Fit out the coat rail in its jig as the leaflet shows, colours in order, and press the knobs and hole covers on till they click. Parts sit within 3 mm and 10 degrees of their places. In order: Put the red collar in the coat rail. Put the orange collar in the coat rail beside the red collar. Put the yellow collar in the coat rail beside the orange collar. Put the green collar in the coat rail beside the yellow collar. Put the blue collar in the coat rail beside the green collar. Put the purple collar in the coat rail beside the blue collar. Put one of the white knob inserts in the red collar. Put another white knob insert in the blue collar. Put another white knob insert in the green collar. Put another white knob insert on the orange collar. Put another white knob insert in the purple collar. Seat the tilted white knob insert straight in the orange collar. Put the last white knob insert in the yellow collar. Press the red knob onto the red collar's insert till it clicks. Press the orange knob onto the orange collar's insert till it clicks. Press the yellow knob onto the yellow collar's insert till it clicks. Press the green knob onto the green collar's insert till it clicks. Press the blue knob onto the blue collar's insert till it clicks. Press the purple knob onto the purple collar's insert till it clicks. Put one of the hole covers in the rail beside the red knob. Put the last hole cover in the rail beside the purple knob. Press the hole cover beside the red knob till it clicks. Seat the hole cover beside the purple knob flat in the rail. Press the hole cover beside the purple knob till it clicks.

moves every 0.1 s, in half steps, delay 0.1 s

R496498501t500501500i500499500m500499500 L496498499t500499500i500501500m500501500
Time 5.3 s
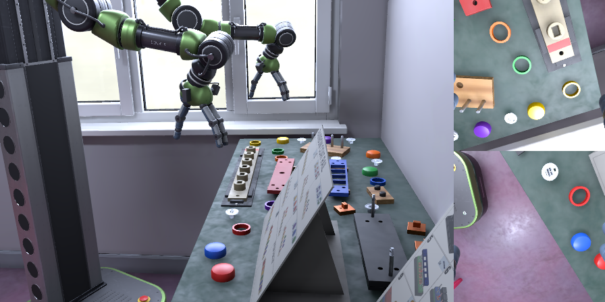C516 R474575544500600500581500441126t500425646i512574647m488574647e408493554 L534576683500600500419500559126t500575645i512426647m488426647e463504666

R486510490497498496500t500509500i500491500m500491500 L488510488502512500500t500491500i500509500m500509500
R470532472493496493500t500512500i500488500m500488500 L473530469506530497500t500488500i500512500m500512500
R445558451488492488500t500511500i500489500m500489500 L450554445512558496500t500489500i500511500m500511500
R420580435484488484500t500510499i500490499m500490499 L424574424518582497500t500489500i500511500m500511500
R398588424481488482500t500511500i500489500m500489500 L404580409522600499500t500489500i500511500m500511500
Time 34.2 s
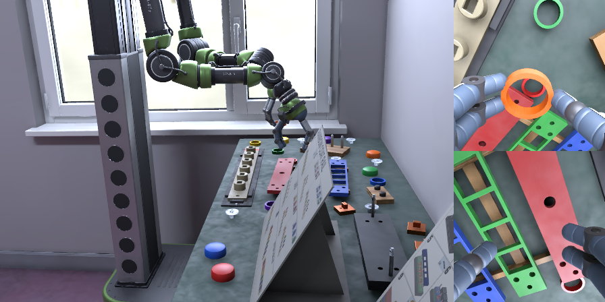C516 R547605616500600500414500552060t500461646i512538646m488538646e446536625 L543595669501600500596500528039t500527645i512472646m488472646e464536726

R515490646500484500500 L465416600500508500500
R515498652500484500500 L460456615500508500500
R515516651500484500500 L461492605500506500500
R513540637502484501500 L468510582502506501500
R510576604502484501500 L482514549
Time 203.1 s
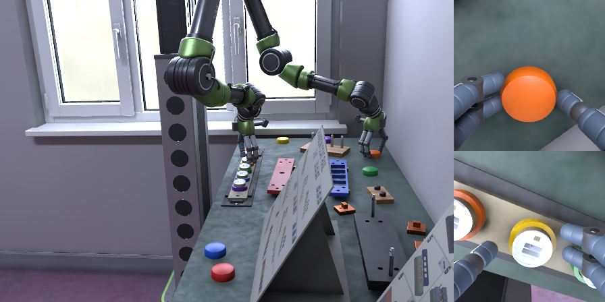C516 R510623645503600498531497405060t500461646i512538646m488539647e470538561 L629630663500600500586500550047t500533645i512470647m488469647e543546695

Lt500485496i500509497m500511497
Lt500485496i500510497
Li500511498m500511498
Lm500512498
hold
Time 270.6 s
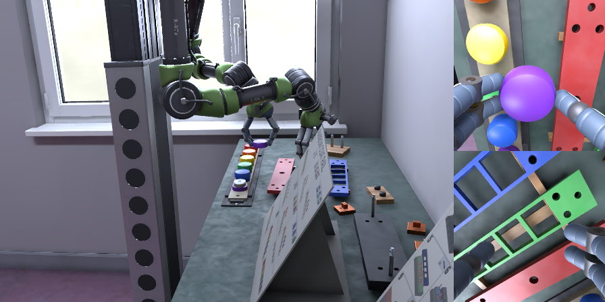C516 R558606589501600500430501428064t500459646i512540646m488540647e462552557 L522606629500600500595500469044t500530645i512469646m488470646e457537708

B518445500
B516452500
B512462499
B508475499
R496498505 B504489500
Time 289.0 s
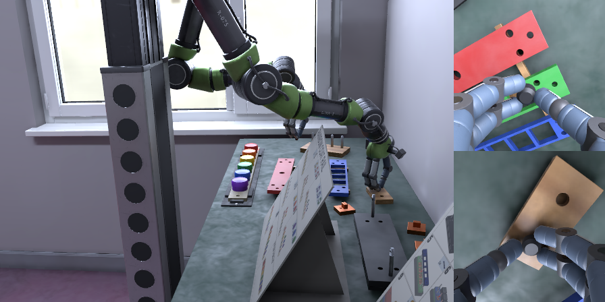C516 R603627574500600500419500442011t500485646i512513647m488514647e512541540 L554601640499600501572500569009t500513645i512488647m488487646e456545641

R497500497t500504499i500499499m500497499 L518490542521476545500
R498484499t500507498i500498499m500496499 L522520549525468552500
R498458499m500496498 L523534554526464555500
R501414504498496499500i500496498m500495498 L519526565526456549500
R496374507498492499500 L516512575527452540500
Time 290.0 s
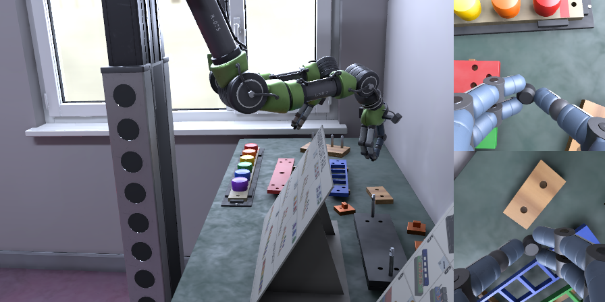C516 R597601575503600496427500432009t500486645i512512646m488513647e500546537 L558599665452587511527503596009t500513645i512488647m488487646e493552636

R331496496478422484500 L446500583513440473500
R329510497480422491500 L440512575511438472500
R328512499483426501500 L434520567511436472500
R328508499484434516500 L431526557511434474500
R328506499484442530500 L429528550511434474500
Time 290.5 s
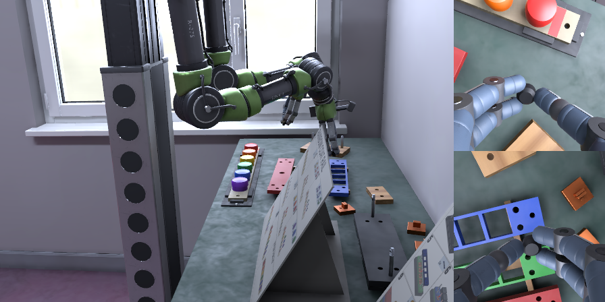C516 R566598575517598487467493406009t500486645i512512646m488513647e473552528 L548600681466594501486494599009t500513645i512488647m488487646e488552635

R331502496484446541500 L427530544508434475500
R332504492483444547500 L426532539508434475500
R330514491488434542500 L424534534510434476500
R330526493498420533500 L426536528509432478500
R333542496512408521500 L423538523511432478500
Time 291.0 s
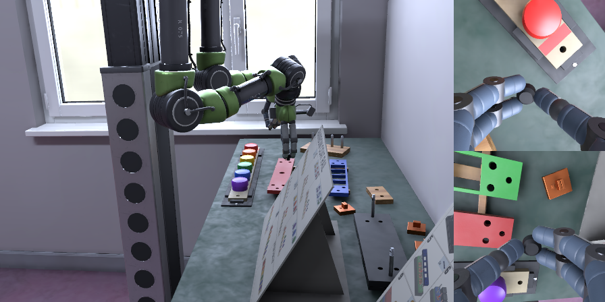C516 R533599574501598480509480402009t500486645i512512646m488513647e462551521 L535606690484599495443495582009t500513645i512488647m488487646e482551630

R339558502526402511500 L424542520511432480500
R360582505532412506500 L428552514512438483500
R385600505530430504500 L439558512509446486500
R423602502522454503500 L458558507507464492500
R456588500 L478550503504480495500
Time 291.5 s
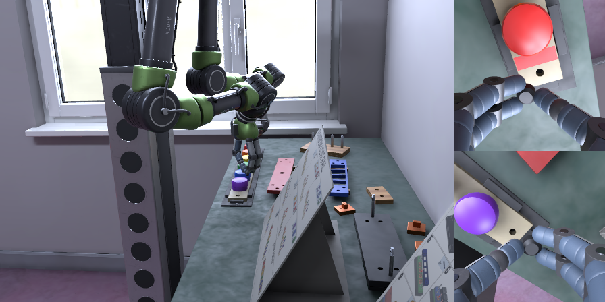C516 R504611574502600493563493423009t500486645i512512646m488513647e449547508 L521615694499600498413501550009t500513645i512488647m488487646e479550624

R480558498 L491534501
R492532499
hold
Rt500502500m500498500
R498500499t500499502i500499501m500500501
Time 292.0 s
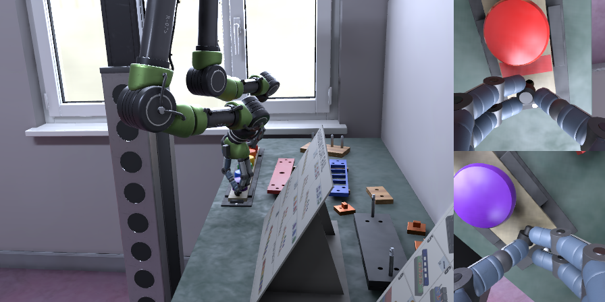C516 R498622574501600499571498430001t500491644i512508645m488509645e448547506 L519622695502600499409502542009t500513645i512488647m488487646e479550623

Rt500501502i500498501m500498502
Rt500502501i500497501m500498501
Rt500504500i500496500m500496500 Lt500496499i500506498
Rt500502499i500498499m500498499
Rt500504498i500496498m500496498
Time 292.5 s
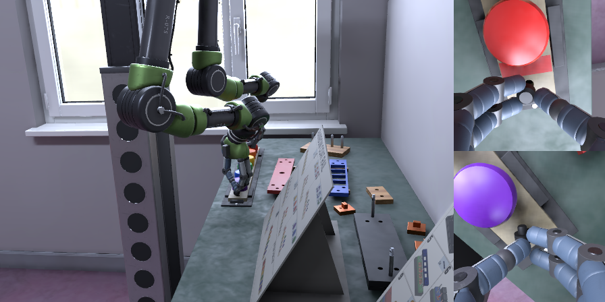C516 R498622574501600499571498430000t500493645i512506647m488507647e448547506 L518622695502600499409502542009t500513645i512488647m488487646e479550623

Rt500504498
Rm500497499
Rt500503499
hold
hold
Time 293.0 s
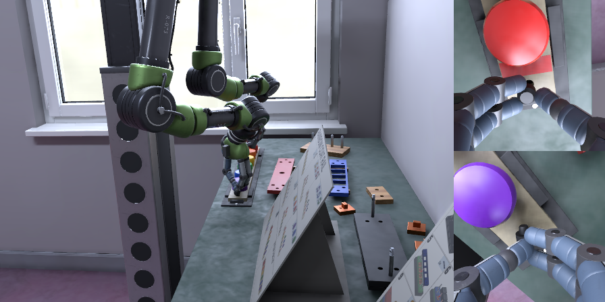C516 R498622574501600499571498430000t500495644i512504646m488505646e448547506 L519622695502600499409502542009t500513646i512489647m488487646e479550623

L497504501501500503500
L497510501503500503500
L499514502504500506500
L499514502
L499512502503500503500
L497508501
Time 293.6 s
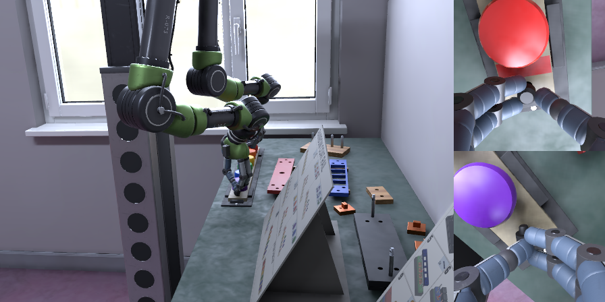C516 R498622574501600499571498430000t500495644i512504646m488505646e448547506 L518624695499600501409499542009t500513646i512489647m488487646e479550624

L500508500
L500508500
L500508500i500504498m500503499
L500506500
hold
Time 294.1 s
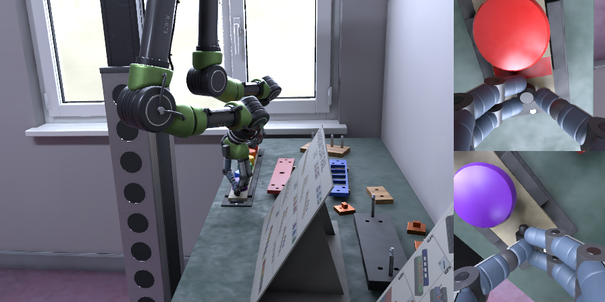C516 R498622574501600499571498430000t500495644i512504646m488505646e448547506 L518626695499600502409498542009t500513646i512489646m488487646e479550624

hold
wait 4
L501500498
hold
hold
hold
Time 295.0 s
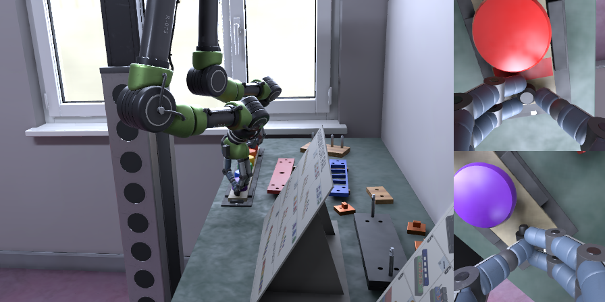C516 R498622574501600499571498430000t500495644i512504646m488505646e448547506 L518626695499600502409498542009t500513646i512488646m488487646e479550624

Lt500497499i500502499m500502499
Lt500499500i500501500m500501500
Lt500501500i500499500m500499500
Lt500503500i500497500m500497500
Lt500504500i500496500m500495500
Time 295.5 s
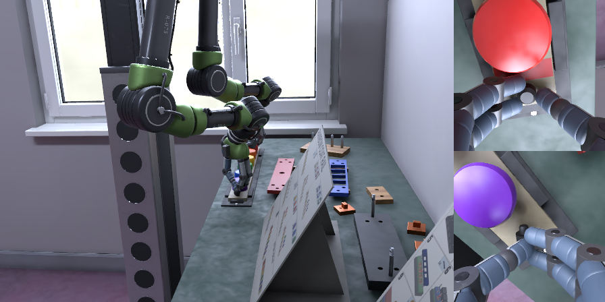C516 R498622574501600499571498430000t500495644i512504646m488505646e448547506 L518626695499600502409498542011t500515646i512488646m488487646e479550624

Lm500496500
Lt500503500i500497500m500498500
hold
Lm500501500
hold
L498494499m500500501
L498486499
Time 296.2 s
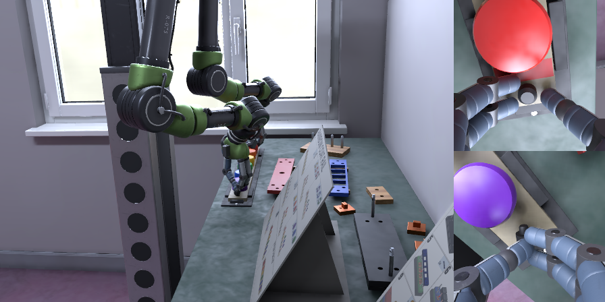C516 R498622574501600499571498430000t500495644i512504646m488505646e448547506 L519626695499600502409498542019t500519646i512483646m488483646e479550624

L500480500i500499500
L503482499497500497500
L505488497
hold
hold
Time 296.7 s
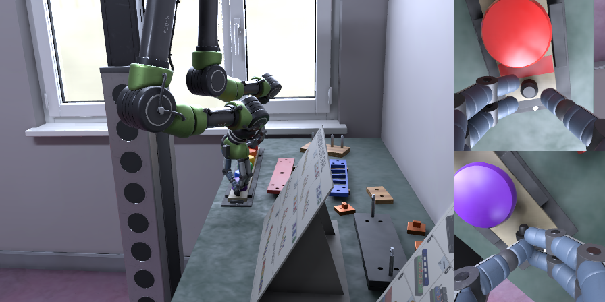C516 R498622574501600499571498430000t500495644i512504646m488505646e448547506 L519623695500600501409500542020t500519646i512482646m488483647e479550624

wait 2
Lt500493499i500505500m500506499
hold
Lm500505500
Lt500495500i500505500m500504500
Lt500496500i500505500m500504500
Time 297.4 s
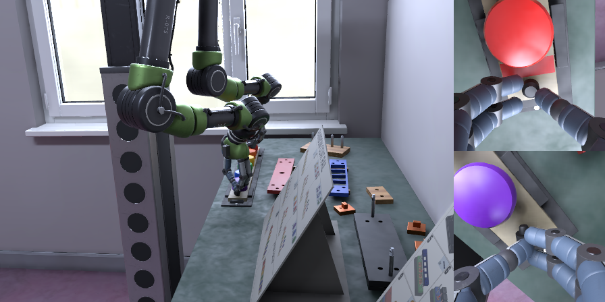C516 R498622574501600499571498430000t500495644i512504646m488505646e448547506 L519623695500600500409500542009t500513645i512486646m488488646e479550624

Lt500496500m500505500
Lt500495500i500505500m500505500
Lt500496500i500505500m500505500
L500502500i500505500
L501504498t500495497i500503498m500504498
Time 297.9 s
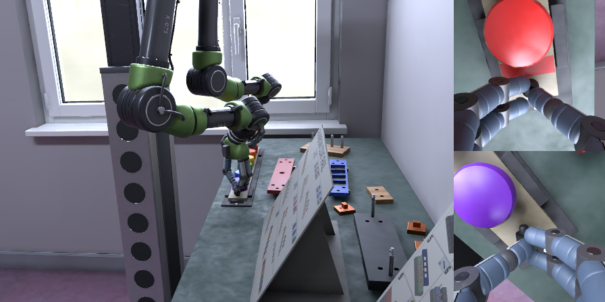C516 R498622574501600499571498430000t500495644i512504646m488505646e448547506 L519623695500600500409500542000t500507645i512493647m488493647e479550624

L501508498
L501510498t500496498
L501510498
hold
hold
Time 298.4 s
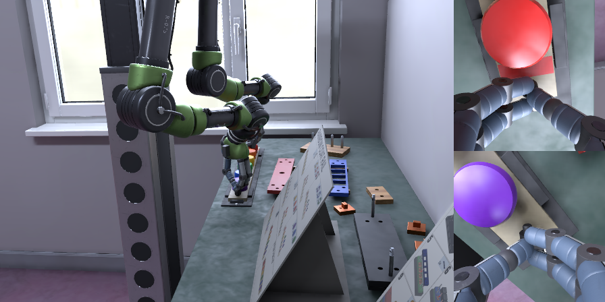C516 R498622574501600499571498430000t500495644i512504646m488505646e448547506 L519624695500600501409500542000t500507644i512495645m488496645e479550624

hold
R502482501t500501499i500499499m500499499 L503502499t500498499i500499500m500499500
R503462499501496498500t500494501i500506501m500506501 L503496499t500505500i500493501m500492501
R503430490502476486500t500485501i500515501m500515501 L503488499t500514501i500485502m500484502
R502410480507450471500t500482502i500517501m500517501 L501478498t500517501i500483501m500482501
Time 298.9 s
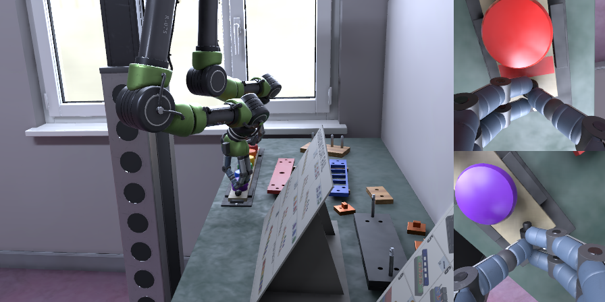C516 R498619574502600499572498431000t500493644i512507646m488507646e448547506 L519624695500600500409500542000t500508644i512492645m488493646e479550624

R499420472510424457500i500514501 L499464497i500487501
R494444467512404451500t500492500i500508500m500508500 L498454499
R488472467510392451500 L498446499
R481486469509386452500 L498442499
R477492474508384456500 L500442500
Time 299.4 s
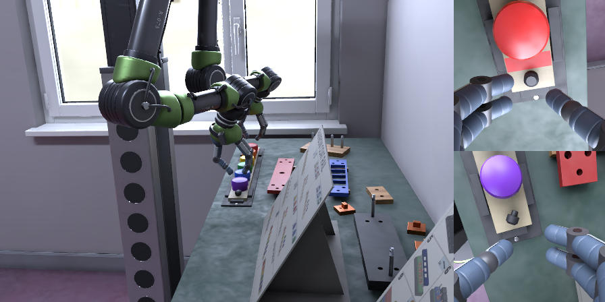C516 R499607569527595514595477477029t500476645i512523647m488523647e441542497 L519616694500600500409500542030t500524645i512477647m488477646e478550623

R478492476507382460500 L500444500
R492488480505380459500 L500454500
R513482485503382459500 L500464500
R556476495498388453500 L500478500
R597474506493394449500
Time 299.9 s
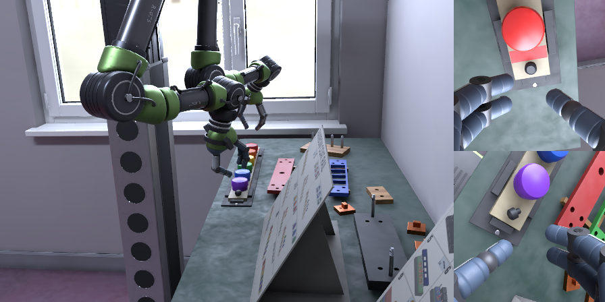C516 R498604566530585543573450547030t500476645i512523647m488523647e434536489 L519607694500600500409500542030t500524645i512477647m488477646e478550622

R613482516487394449500
R608492523479392453500
R589504523471388459500
R575512522466384464500
R561516520460384468500
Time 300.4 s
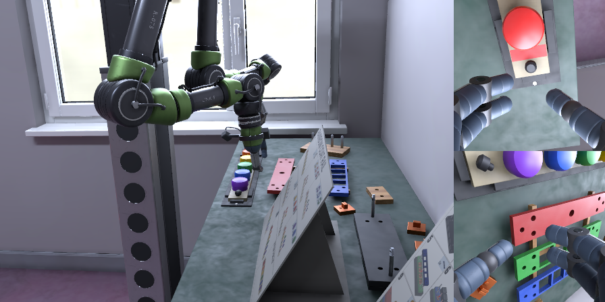C516 R517602569519582554505444583030t500476645i512523647m488523647e437542502 L519606694500600500409500542030t500524645i512477647m488477646e478550623

R555518518456384473500
R553516511451386476500
R555514505446390478500
R559508500442394479500
R560504496441402481500
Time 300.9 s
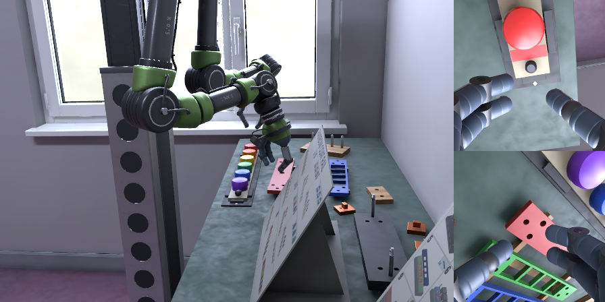C516 R527606572498595532434475571030t500476645i512523647m488523647e450548509 L519606694500600500409500542030t500524645i512477647m488477646e478550622

R554498495447418483500
R544498493458438486500
R529498495471462491500
hold
R504498499494492498500
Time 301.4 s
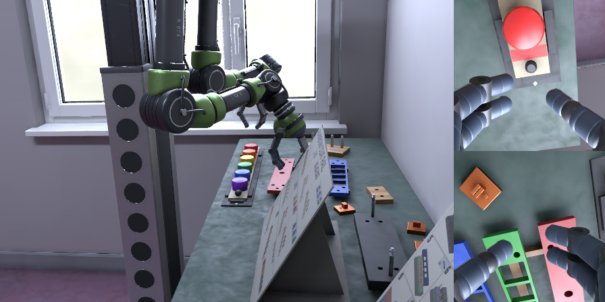C516 R537606570499600501407499536030t500476645i512523647m488523647e459550515 L519606694500600500409500542030t500524645i512477647m488477646e478550622

hold
hold
hold
B499500500
B492499500
B478498501
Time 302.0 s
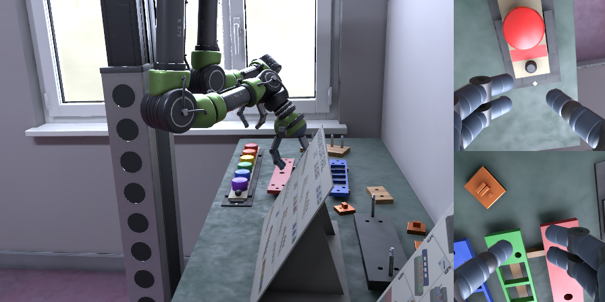C516 R537606570500600500406500534030t500476645i512523647m488523647e459550516 L519606694500600500409500542030t500524645i512477647m488477646e478550623

B462496502
B450495502
B444494502
R494498498 B443494502
B449494502
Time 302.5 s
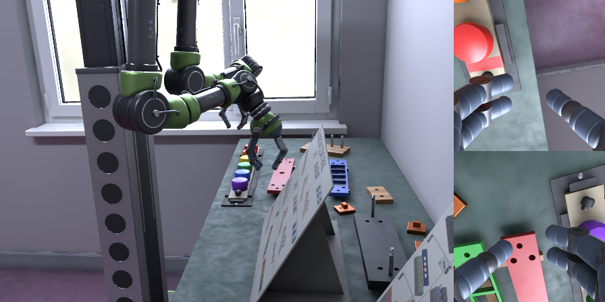C516 R517606572500600500406500533030t500476645i512523647m488523647e439550517 L498606696500600500409500542030t500524645i512477647m488477646e457550624

B459496502
B474498501
hold
hold
hold
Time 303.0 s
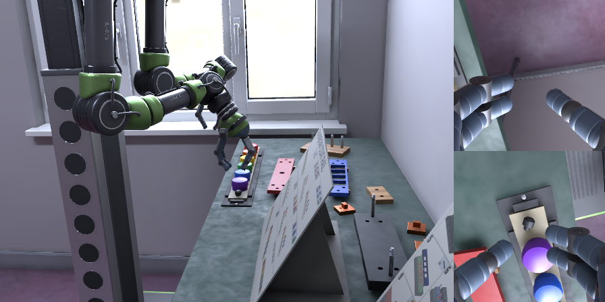C516 R498606573500600500406500533030t500476645i512523647m488523647e421550519 L479606698501600500409501541030t500524645i512477647m488477646e439550626

hold
hold
hold
hold
hold
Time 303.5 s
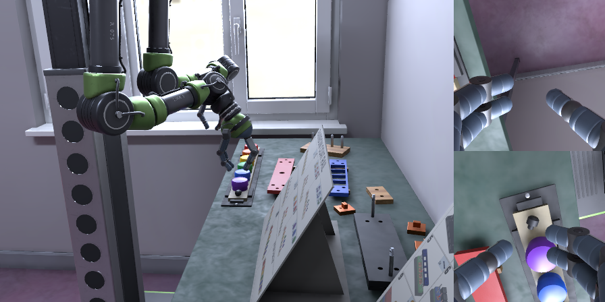C516 R499606573500600500406500533030t500476645i512523647m488523647e422550518 L480606698500600500409500541030t500524645i512477647m488477646e439550625

hold
R501506498
R498536499500502500500
R494570498
R494584498
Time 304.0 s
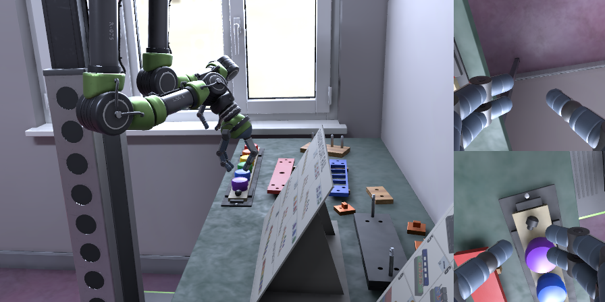C516 R499607573500600500406500533030t500476645i512523647m488523647e422550518 L480606698500600500409500541030t500524645i512477647m488477646e439550625

R496578499
R498552499
R498528499
hold
hold
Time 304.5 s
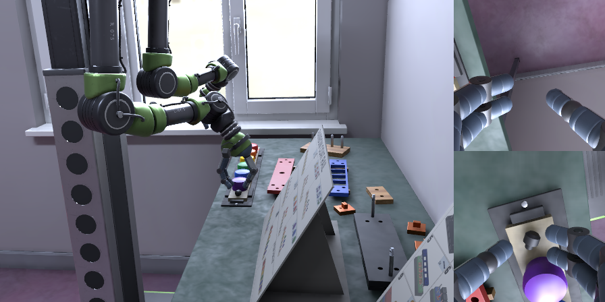C516 R499620573500600500406500534030t500476645i512523647m488523647e422551519 L480606698500600500409500541030t500524645i512477647m488477646e439550625

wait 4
R499500497
hold
hold
hold
R498512499501504503500
R497522501503508505500
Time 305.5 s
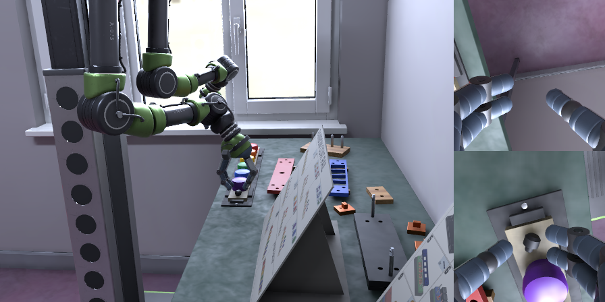C516 R499621573500600500406500534030t500476645i512523647m488523647e422550519 L480606698500600500409500541030t500524645i512477647m488477646e439550625

R497530501503508505500
R497528501
R498524499501502503500
R498516499
hold
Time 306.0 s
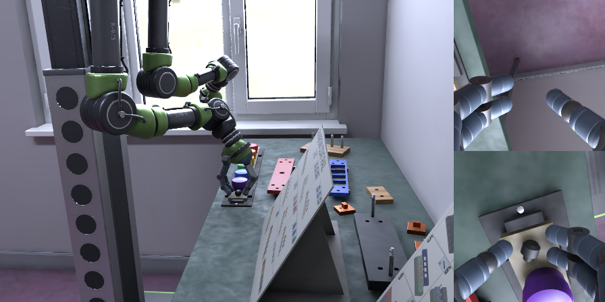C516 R498626573497600501407497537030t500476645i512523647m488523647e423551520 L480606698500600500409500541030t500524645i512477647m488477646e439550625

hold
hold
Rt500500501
Rt500503501i500496500m500496500
R497502501499500496500t500511501i500488500m500488500
R497502501498500493500t500507500i500494500m500494500
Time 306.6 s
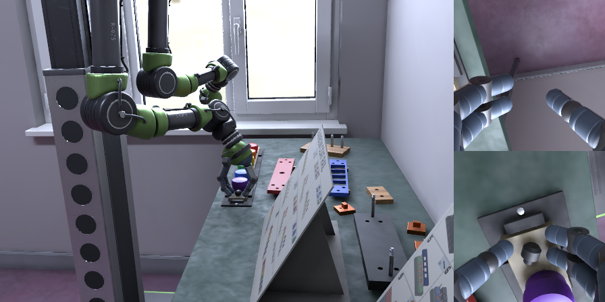C516 R498626573497600501407497537027t500477646i512522647m488522647e423551521 L480606698500600500409500541030t500524645i512477647m488477646e439550625

Rt500505498i500497499m500497499
Rt500508497i500494498m500494498
R498502499t500509497i500493498m500492498
hold
Rm500492498
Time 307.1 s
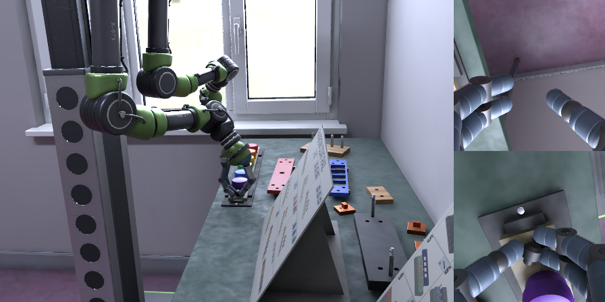C516 R498627573500600500407500537009t500487644i512511645m488515646e423551520 L480606698500600500409500541030t500524645i512477647m488477646e439550625

hold
hold
R498492499i500499500
R498482499
R498464499
R500450500502502501500
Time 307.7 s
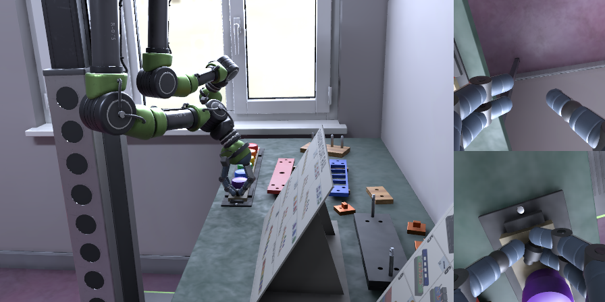C516 R498625573500600500407500537007t500487644i512508645m488515647e423551520 L480606698500600500409500541030t500524645i512477647m488477646e439550625

R501452498509512510500i500499500m500490497
R501460498520524522500
R501476496530536531500
R501488496534544537500
R503496497536550537500
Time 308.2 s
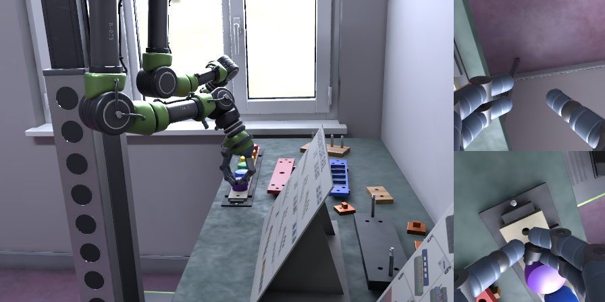C516 R498618573490599512414485548007t500487644i512508645m488515647e422551521 L480606698500600500409500541030t500524645i512477647m488477646e439550625

R503500497537554540500
R502500494539558541500
R500502494542564544500
R500502494542568544500
R499502496542570544500
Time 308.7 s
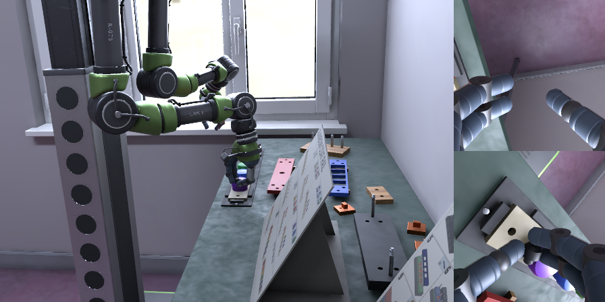C516 R498618573475586544446449567007t500487644i512508645m488515647e424551525 L480606698500600500409500541030t500524645i512477647m488477646e439550625

R499502496542572546500
R497502495542572546500
R497504497542574546500
R495504496540574545500
R495504496541576548500
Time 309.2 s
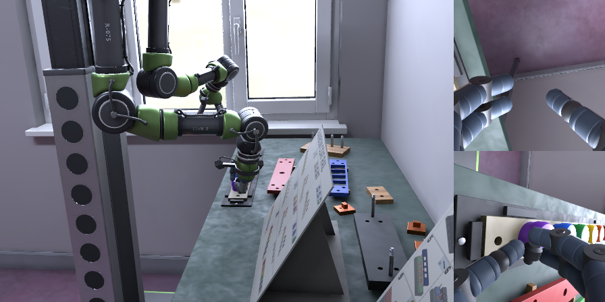C516 R498618574482561577500421562007t500487644i512507645m488515647e425551528 L480606698500600500409500541030t500524645i512477647m488477646e439550625

R492504497541578548500
R492504497541576548500
R492502499541574548500
R494502500541574548500
R494502500543574548500
